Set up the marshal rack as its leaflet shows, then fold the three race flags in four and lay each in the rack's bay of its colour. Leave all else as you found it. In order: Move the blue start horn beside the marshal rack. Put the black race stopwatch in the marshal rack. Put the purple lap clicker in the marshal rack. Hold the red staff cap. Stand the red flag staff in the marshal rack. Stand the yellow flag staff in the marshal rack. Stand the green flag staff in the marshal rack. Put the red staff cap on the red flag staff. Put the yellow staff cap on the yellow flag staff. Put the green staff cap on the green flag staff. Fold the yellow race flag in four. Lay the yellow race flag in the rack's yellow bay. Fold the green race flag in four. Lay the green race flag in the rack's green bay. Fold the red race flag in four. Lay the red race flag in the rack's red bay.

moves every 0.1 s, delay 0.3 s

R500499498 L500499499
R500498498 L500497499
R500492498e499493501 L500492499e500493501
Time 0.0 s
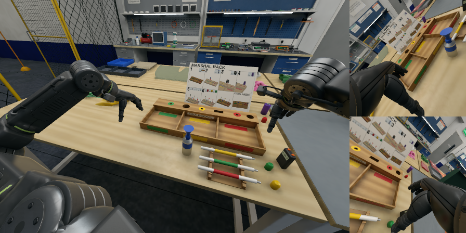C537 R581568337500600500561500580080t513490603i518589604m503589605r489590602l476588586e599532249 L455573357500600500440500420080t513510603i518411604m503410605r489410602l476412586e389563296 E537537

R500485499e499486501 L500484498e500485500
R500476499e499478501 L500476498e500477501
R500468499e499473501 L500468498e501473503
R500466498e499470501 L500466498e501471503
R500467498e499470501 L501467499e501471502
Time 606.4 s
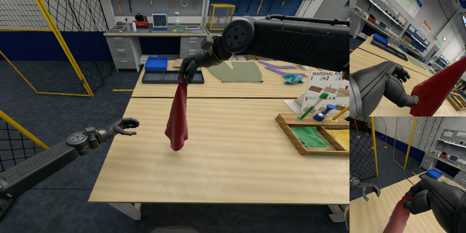C546 R505556349462590477447499585000t512538602i517546605m503547604r490542602l477544592e593524294 L455606342598521500500500400044t512489604i517433605m503433605r489432602l477431591e378585254 E500545

R499500499500479499500
R499500499500478500500
R499500499500478500500
R499500499500479500500e481508513
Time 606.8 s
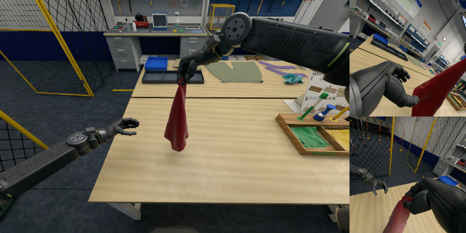C546 R505556349469590470429500570000t512538602i517546605m503547604r490542602l477544592e590529298 L455606342598521500500500400044t512489604i517433605m503433605r489432602l477431591e378585254 E500545

R499500499500479500500
R498500499501479500500e476502513
R498500499501479499500
R498500499501482499500
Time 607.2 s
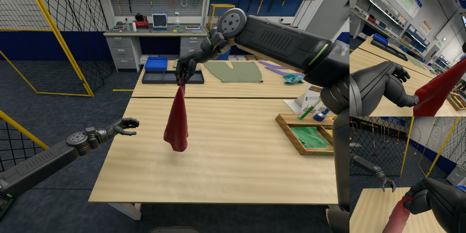C546 R505556349478590463414500551000t512538602i517546605m503547604r490542602l477544592e584532302 L455606342598521500500500400044t512489604i517433605m503433605r489432602l477431591e378585254 E500545

R499500499500486499500
R500500498500492500500
R501499498500496500500
hold
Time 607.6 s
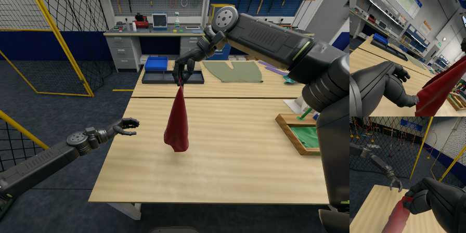C546 R504557349487591460405500531000t512538602i517546605m503547604r490542602l477544592e578533305 L455606342598521500500500400044t512489604i517433605m503433605r489432602l477431591e378585254 E500545

hold
hold
hold
hold
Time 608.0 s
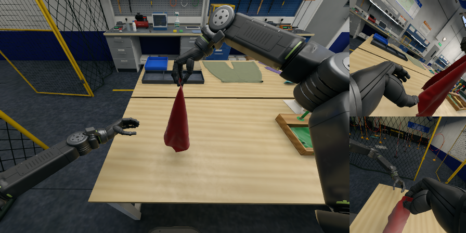C546 R504557349489591459404500526000t512538602i517546605m503547604r490542602l477544592e577533306 L455606342598521499500500400044t512489604i517433605m503433605r489432602l477431591e378585254 E500545

hold
hold
hold
hold
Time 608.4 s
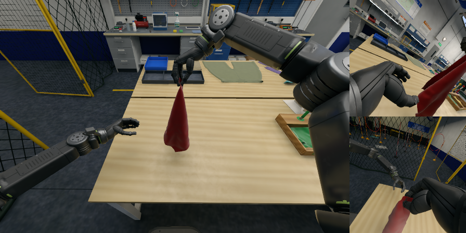C546 R504557349489591459404500526000t512538602i517546605m503547604r490542602l477544592e577533306 L455606342598521499500500400044t512489604i517433605m503433605r489432602l477431591e378585254 E500545

hold
hold
hold
hold
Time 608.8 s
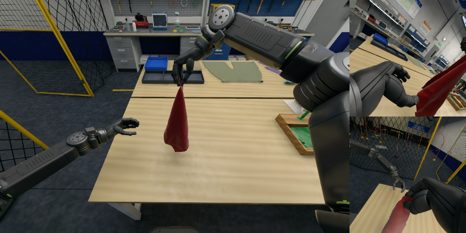C546 R504557349489591459404500526000t512538602i517546605m503547604r490542602l477544592e577533306 L455606342598521499500500400044t512489604i517433605m503433605r489432602l477431591e378585254 E500545

hold
hold
hold
hold
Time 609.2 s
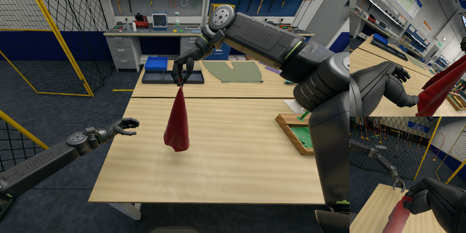C546 R504557349489591459404500526000t512538602i517546605m503547604r490542602l477544592e577533306 L455606342598521499500500400044t512489604i517433605m503433605r489432602l477431591e378585254 E500545

hold
hold
hold
hold
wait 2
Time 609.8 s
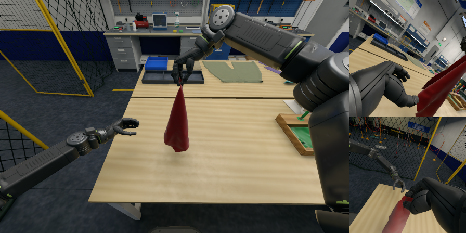C546 R504557349489591459404500526000t512538602i517546605m503547604r490542602l477544592e577533306 L455606342598521499500500400044t512489604i517433605m503433605r489432602l477431591e378585254 E500545

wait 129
L502501510500503500500t500498500r500504500l500504500
L504504522500507499500t501492500i500503500m500502500e516517524
R501500499 L509507538500512499500t500497500i500502500r500502500e530528540
L514510548500515499500t500496500i500502500r500501500e543531553
L520513550499517499500t501489498i500507499m500504499
L524515547499518499500t500498500i500501500m500501500
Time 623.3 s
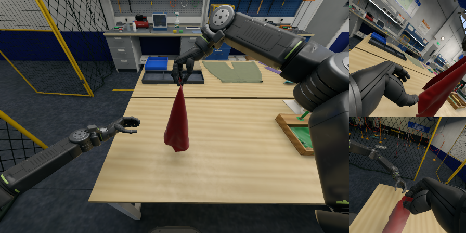C546 R504556349489591459404500526000t512538602i517546605m503547604r490542602l477544592e577533306 L456607348598520493493500400037t513485604i517435605m503434605r489435602l477434591e382589260 E500545

L530516541499516499500t500503500m500501500
L535516536500514500500
L541518532500513500500i500499500
L544520527500512500500
